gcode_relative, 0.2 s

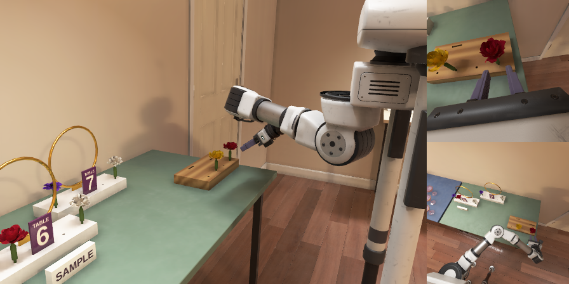R 614 -522 926, 80 -1 -61, -1 -100 0, 32. Base. Camera 254 848 1342, 33 -90 -27, -94 -35 2

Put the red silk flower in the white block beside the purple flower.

G91 G1 X7.9 Y0.6 Z-5.2
